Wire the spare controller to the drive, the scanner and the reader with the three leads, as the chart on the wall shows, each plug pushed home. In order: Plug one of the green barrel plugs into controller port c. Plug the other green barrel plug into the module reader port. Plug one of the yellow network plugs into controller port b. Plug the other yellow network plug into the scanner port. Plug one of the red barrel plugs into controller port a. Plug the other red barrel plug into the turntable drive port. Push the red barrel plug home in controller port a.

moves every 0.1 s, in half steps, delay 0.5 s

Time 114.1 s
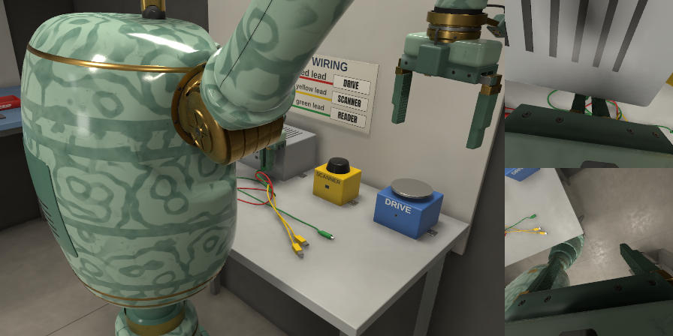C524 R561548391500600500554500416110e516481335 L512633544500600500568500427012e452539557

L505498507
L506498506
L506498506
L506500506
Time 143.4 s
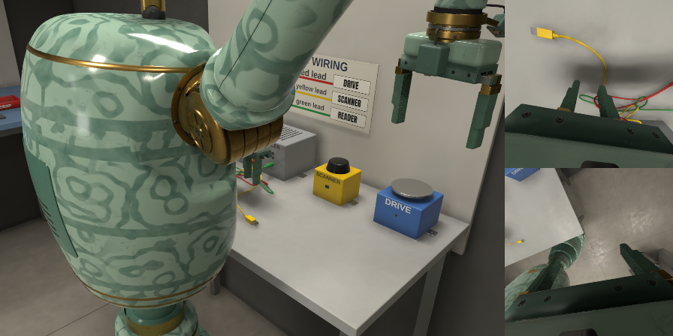C524 R561548391500600500554500416110e516481335 L500628513500600500441500580034e445557557

L498508443500414500500e536512477
L497506452500428500500e529518478
L498504460500442500500e517526478
L500502472500460500500
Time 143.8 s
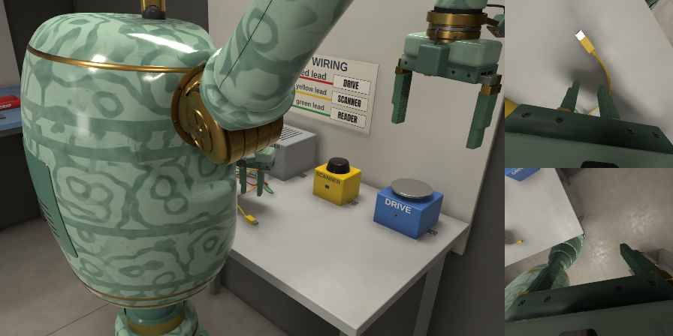C524 R561548391500600500554500416110e516481335 L499631500500600500403500523034e450568552

L499502486500478500500
hold
L499500497498498499500
hold
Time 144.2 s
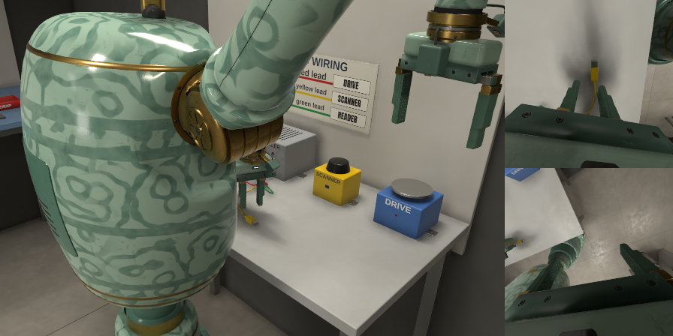C524 R561548391500600500554500416110e516481335 L499633487500600500410500457034e458574545

hold
L500500500
L499512502
L497526501
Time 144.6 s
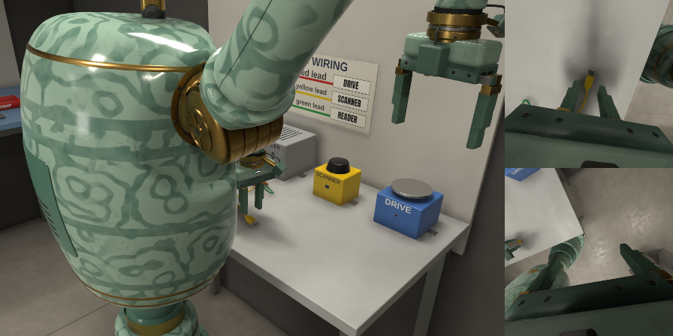C524 R561548391500600500554500416110e516481335 L499634484500600500417500444034e458576544

L497534501500498500500
L497534501
L497526501
L498514499
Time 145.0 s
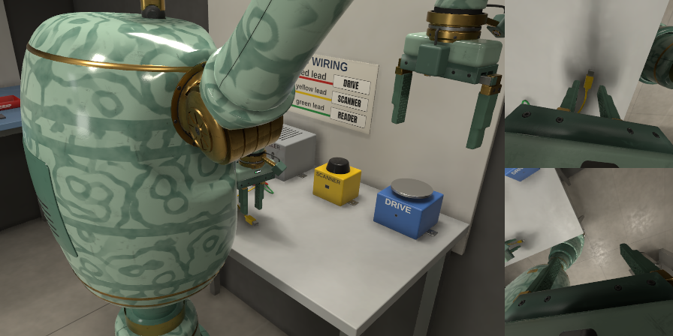C524 R561548391500600500554500416110e516481335 L499634484500600499417500444034e458576544

L500506500
hold
hold
hold
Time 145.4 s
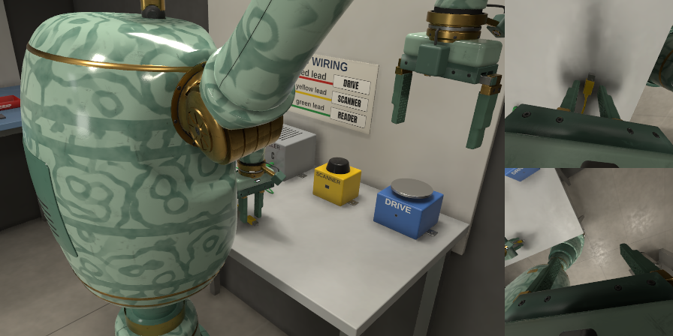C524 R561548391500600500554500416110e516481335 L499641484500600499418500443034e456579543

L500500500500500500466
hold
hold
hold
L498490499
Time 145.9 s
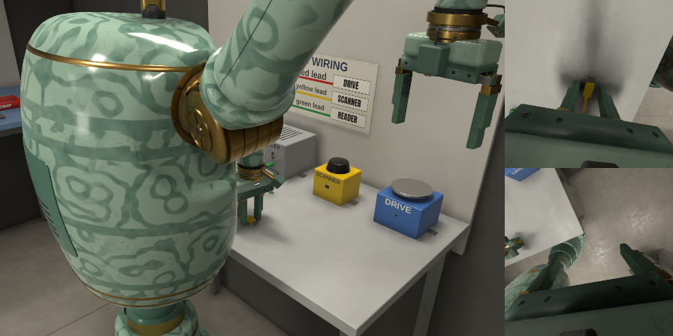C524 R561548391500600500554500416110e516481335 L499642484500600499418500443034e455580542

L500474500500502500500
L505464503500518500500
L513464505500544500500
L521470508500570500500
L526478511502588501500
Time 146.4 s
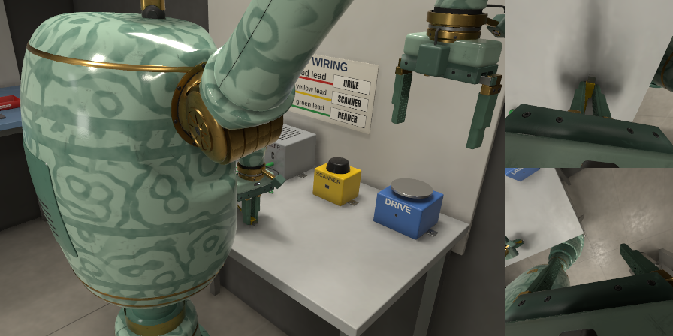C524 R561548391500600500554500416110e516481335 L499642484500600499418500443014e455581542

L528484512500596500500
L528486512500598500500
L528486512500598500500
L528486512500598500500
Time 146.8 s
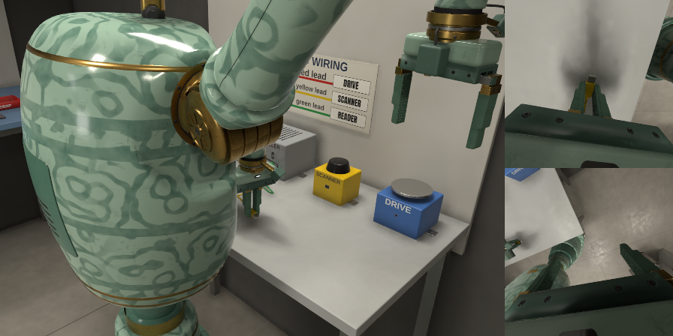C524 R561548391500600500554500416110e516481335 L500635485500600499408500462014e460574544

L528488512500598500500
L531488511500598500500
L532490512498598499500
L531490513498598499500
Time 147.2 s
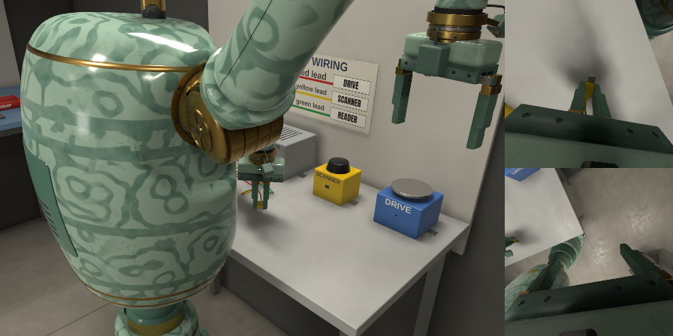C524 R561548391500600500554500416110e516481335 L505633487500600500402500521014e464566545

L530492513500598500500
L530492513501600498500
L531492513500598500500
L531494513500598500500
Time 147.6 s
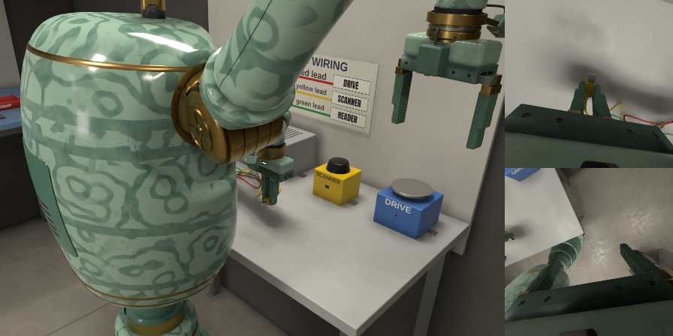C524 R561548391500600500554500416110e516481335 L512630489499600500439499579014e470558545

L532496512500598500500
L532498512498600499500
L533498514500600500500
L534500513500600500500
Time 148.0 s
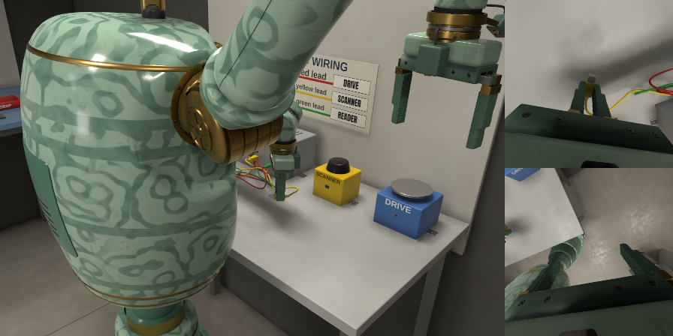C524 R561548391500600500554500416110e516481335 L518629492500600500505500600014e474550543

L534502513500598500500
L534504513498598499500
L536506514498600499500
L538510515501600498500
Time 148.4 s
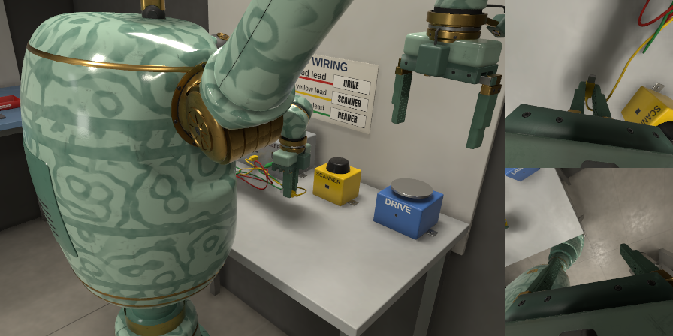C524 R561548391500600500554500416110e516481335 L525628495500600500569500572014e478544541

L535514515501598498500
L533512514500590500500
L533512519500572500500
L536508530501548498500
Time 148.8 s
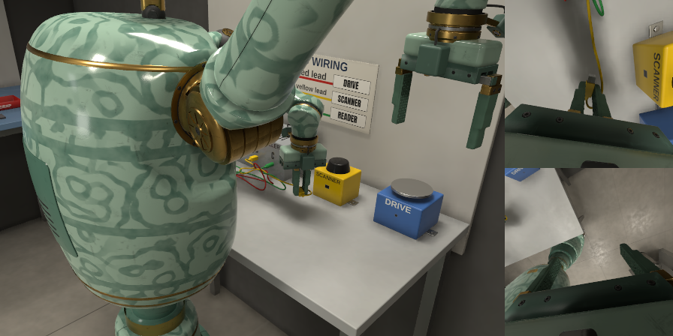C524 R561548391500600500554500416110e516481335 L534629498500600500600500501014e483541536

L530506531499526497500
L519502520498512499500
L507500508500504500500
hold
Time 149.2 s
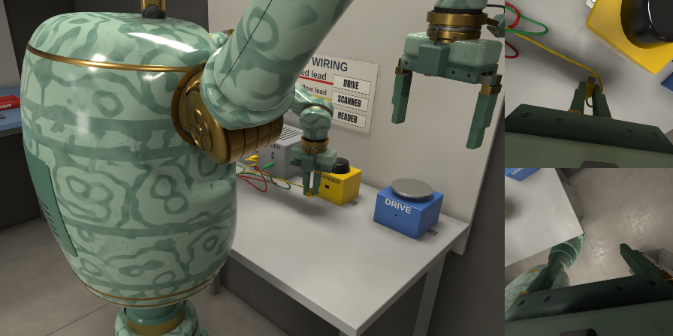C524 R561548391500600500554500416110e516481335 L541632501500600500579500439014e486542532

hold
hold
hold
L501500503
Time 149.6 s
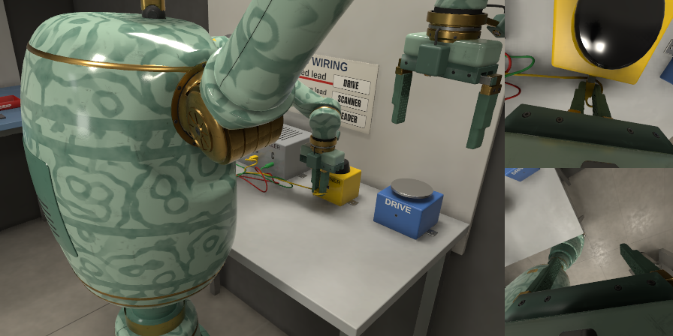C524 R561548391500600500554500416110e516481335 L546633506500600499568499426014e487544531

L501500505
L503498506
L506498506
L506498506
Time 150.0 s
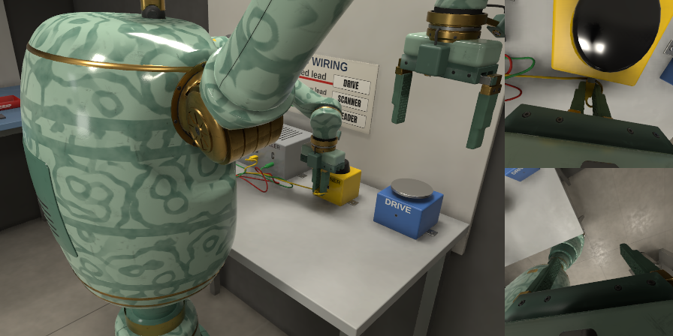C524 R561548391500600500554500416110e516481335 L546633506500600500568500426014e487544531

L506500506
L506498506
L506498506
L506498506
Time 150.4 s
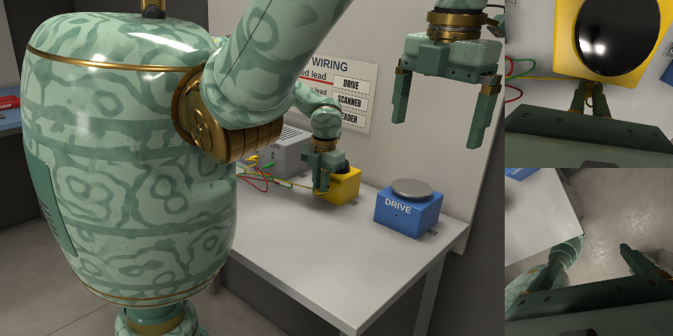C524 R561548391500600500554500416110e516481335 L547633507500600500568500426014e487544531

L508500507
hold
hold
hold
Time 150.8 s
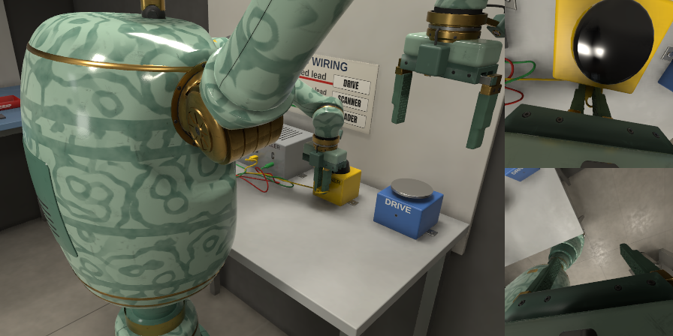C524 R561548391500600500554500416110e516481335 L548633508500600500568500426014e488544530

L506500506
L510500510
L514500512
L516500516
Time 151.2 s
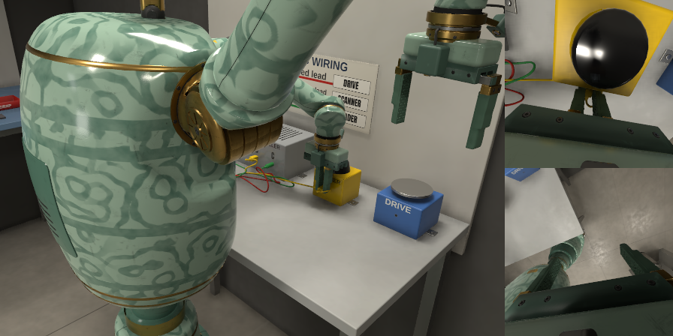C524 R561548391500600500554500416110e516481335 L549633509500600500568500426014e488545530

L516500516
hold
L508500509
L504500505
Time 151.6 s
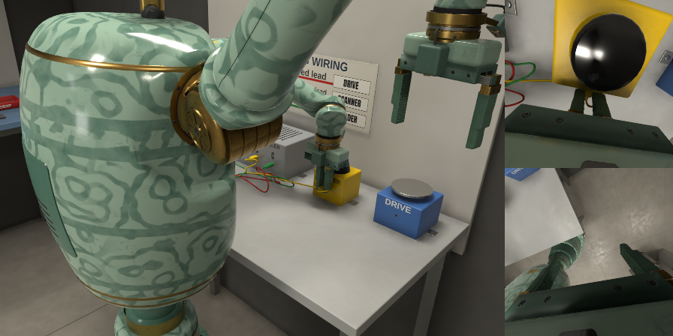C524 R560548391500600500554500416110e516481335 L549633509499600499568500426014e488545529

L502500501
hold
L502500501
hold
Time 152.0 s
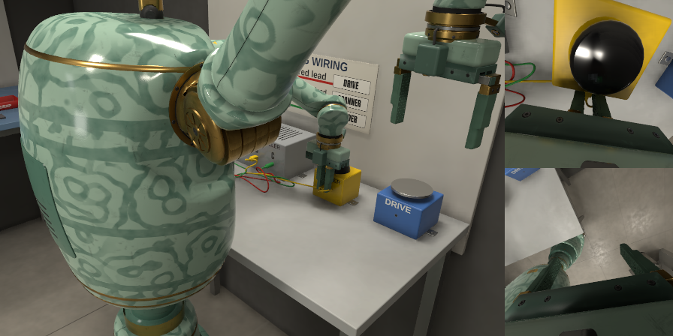C524 R560548391500600500554500416110e516481335 L550633509499600499568500426014e489546528

hold
L494500494
L486500488
L477498480500498500500
L469494478501496503500
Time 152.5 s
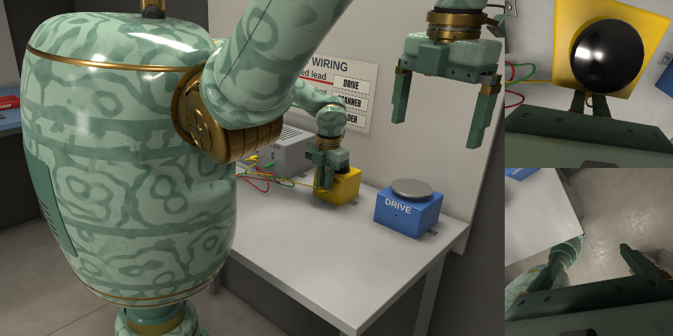C524 R561548391500600500554500416110e516481335 L550633509500600500568500426014e488545529

L458478492507484508500
L449462508514472515500
L443448518516464521500
L439444518517462523500
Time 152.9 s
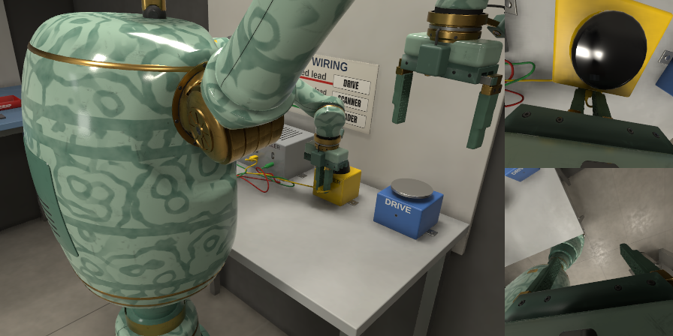C524 R561548391500600500554500416110e516481335 L548633508500600500568500427014e487544530

L444448516514466524500
L454458512511472520500
L471474506506482513500
L485486505503490506500
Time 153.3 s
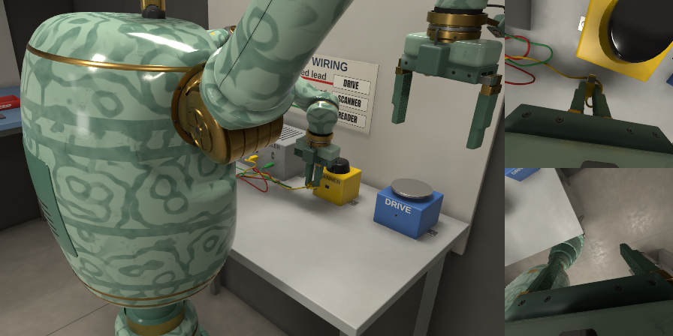C524 R561548391500600500554500416110e516481335 L540627507494600506577509437014e486539532

hold
hold
hold
hold
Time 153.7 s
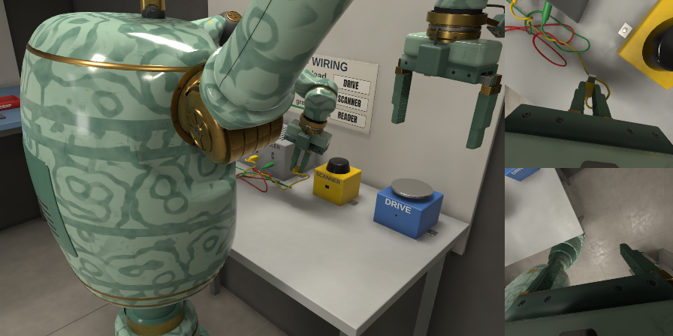C524 R561548391500600500554500416110e516481335 L530618511478597512586525456014e485530533

hold
hold
hold
L506504490498508496500
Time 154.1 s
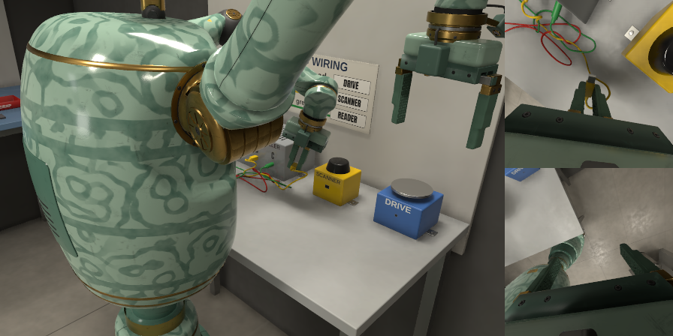C524 R561548391500600500554500416110e516481335 L529617511476596512587527459014e485529533

L514510476494518490500
L526522455488532481500
L536532445483540474500
L548550456483540474500
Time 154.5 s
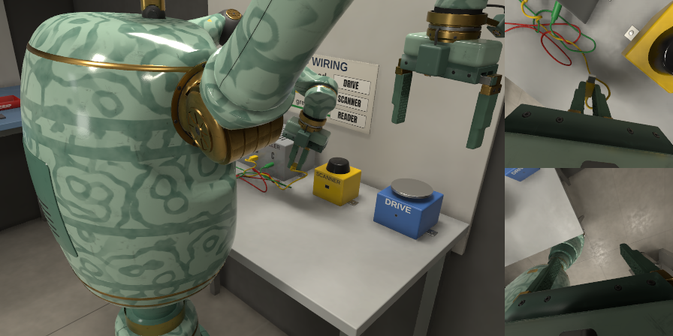C524 R561548391500600500554500416110e516481335 L529617511476596512587527459014e485529533

L558562480482536478500
L557554510487524486500
L548536532493512492500
L530518531
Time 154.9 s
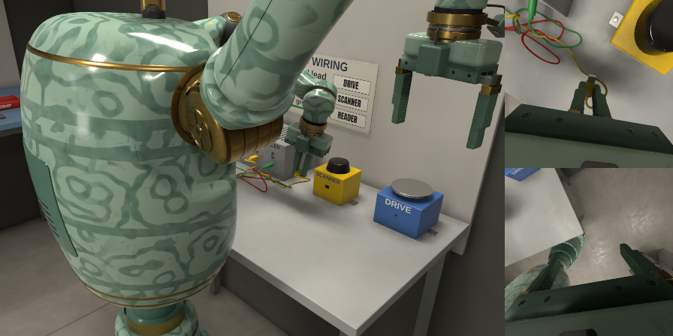C524 R561548391500600500554500416110e516481335 L534621503489599508579514441014e486532533

L513506517
hold
L501498503
hold
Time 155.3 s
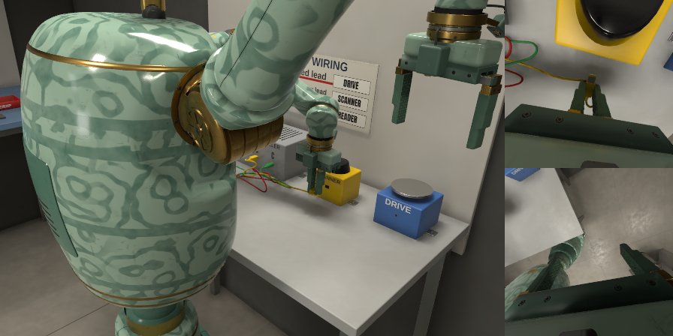C524 R561548391500600500554500416110e516481335 L544631502499600500568501427014e487541531

hold
hold
L501500503
L502500508
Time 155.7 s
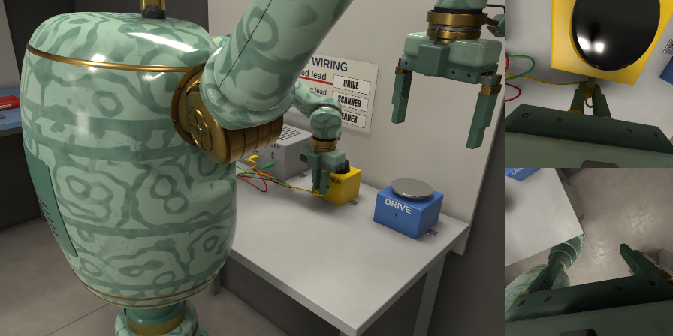C524 R561548391500600500554500416110e516481335 L546633505500600500568500426014e487544531

L504500509
L505498507
L504498505
L506500506
L506500506
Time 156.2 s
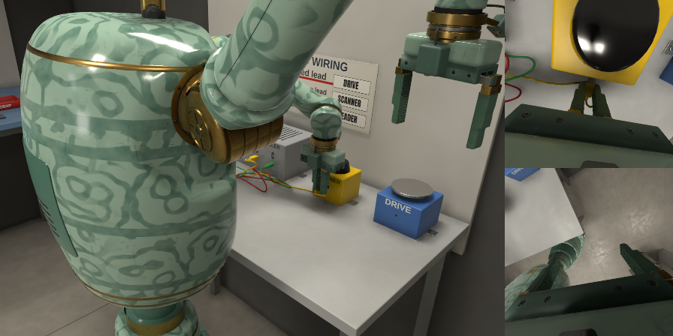C524 R561548391500600500554500416110e516481335 L547633506500600500568500426014e487544531

L506498506
L505500507
L507500508
hold
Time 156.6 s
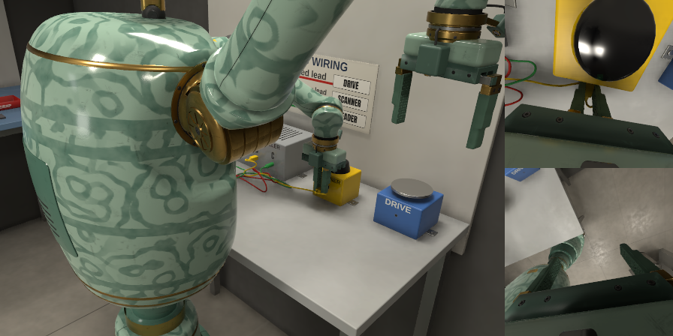C524 R561548391500600500554500416110e516481335 L548633508500600500568500426014e487544530

hold
hold
L502500504
L505500507
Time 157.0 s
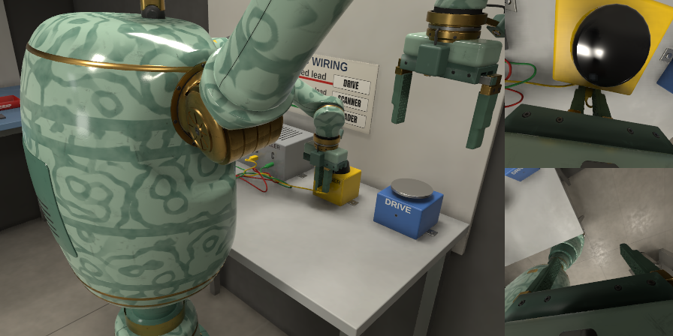C524 R561548391500600500554500416110e516481335 L549633508500600500568500426014e488545530

L509500512
L514500515
L517500519
hold
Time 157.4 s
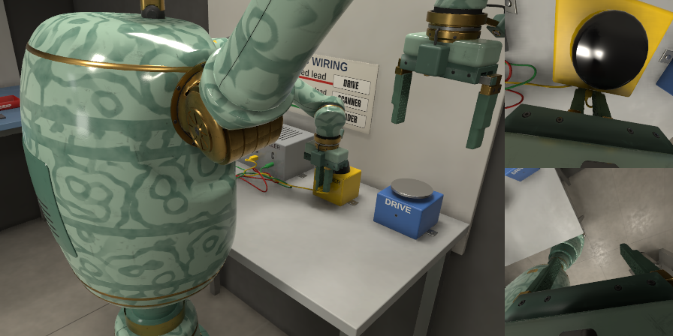C524 R561548391500600500554500416110e516481335 L549633509500600500568500426014e488545530

L511500513
L507500508
L502500504
L499500502
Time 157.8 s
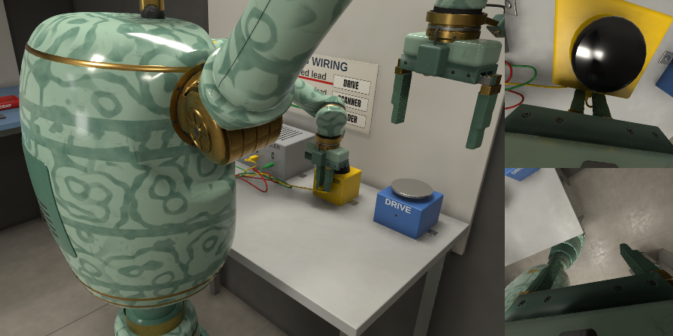C524 R560548391500600500554500416110e516481335 L550633509499600499568500426014e488545529

L497500501
hold
hold
L498500499500500500515
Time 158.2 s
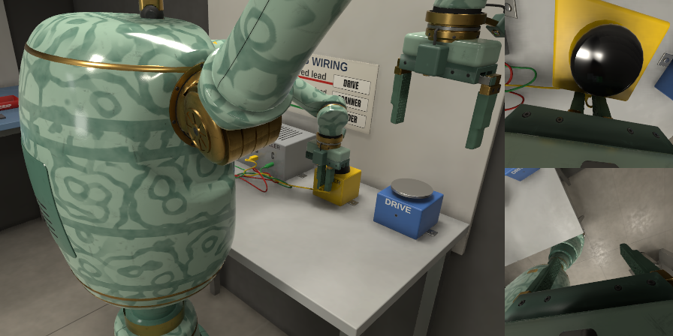C524 R560548391500600500554500416110e516481335 L550633510499600499568500426014e489546529

L498500499500500500508
hold
hold
L500496500
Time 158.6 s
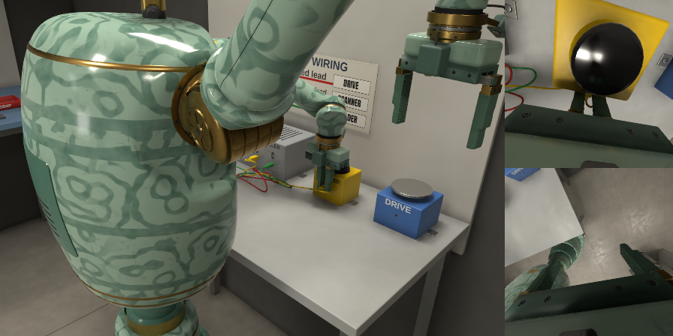C524 R561548391500600500554500416110e516481335 L550633510500600500568500426014e488545529

L495478497
L486460488
L464446466
L443444446
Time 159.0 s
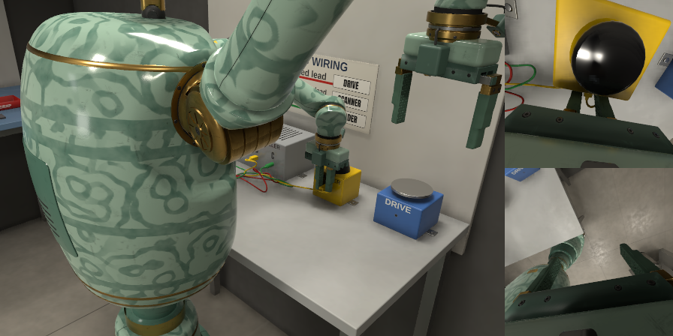C524 R561548391500600500554500416110e516481335 L550633510500600500567500426022e488545529

L436452442
L442466448
L463482465
L482492483
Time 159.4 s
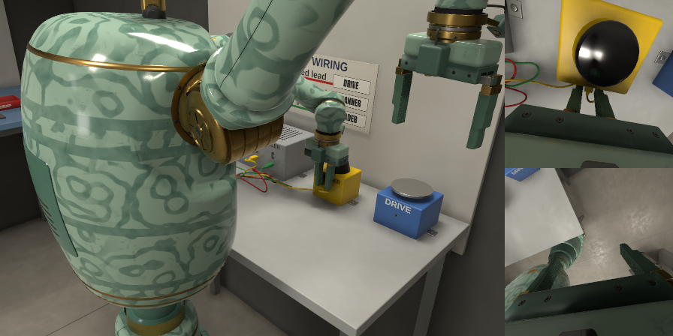C524 R561548391500600500554500416110e516481335 L549629509501600500568500426022e487542531

hold
hold
hold
L497500498500500500512
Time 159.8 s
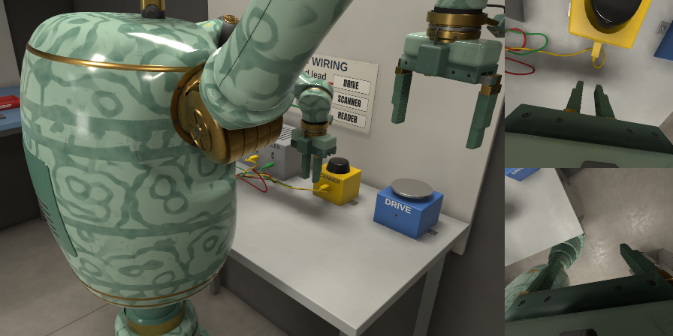C524 R561548391500600500554500416110e516481335 L537619498501600500567499426022e483532535

hold
hold
hold
hold
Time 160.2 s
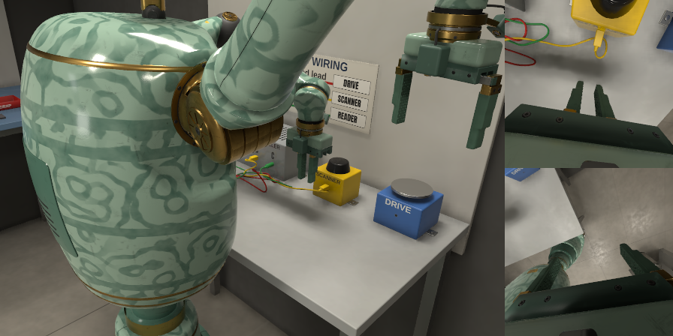C524 R561548391500600500554500416110e516481335 L535618496500600500568500426022e483531536

L498498499
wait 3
B500502501
B500510504
B500520508
B499531512
B499540516
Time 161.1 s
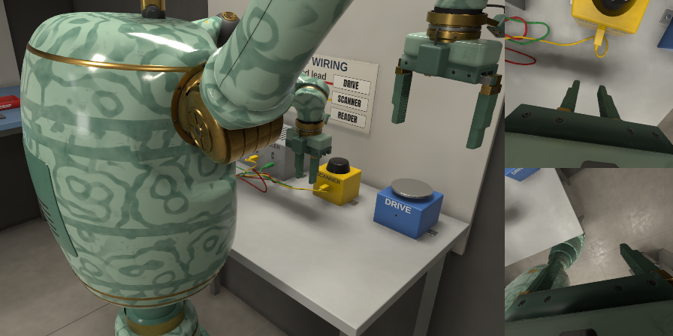C524 R561548391500600500554500416110e516481335 L535618496501600500568500426034e483531536

B499548519
B498554521
B498558522
L497500501 B498559523
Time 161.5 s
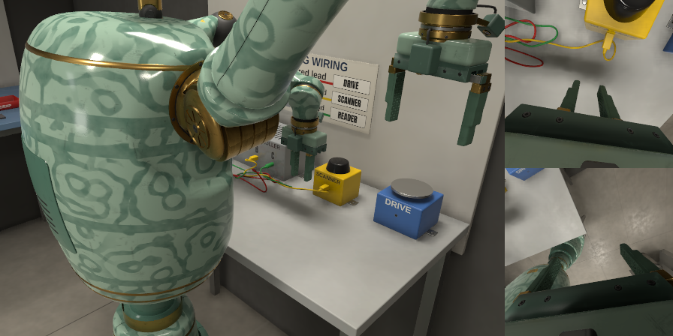C524 R559548397500600500555500417110e515481339 L531618501500600500569500427034e479531539

B498558523
B498556522
B499550520
B499543517
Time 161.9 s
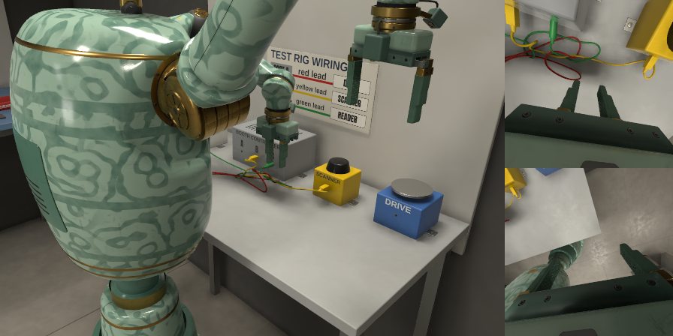C524 R548548420500600500560500420110e508481359 L515618523500600500573500431034e463531556

B499534513
B499524509
B500513505
hold
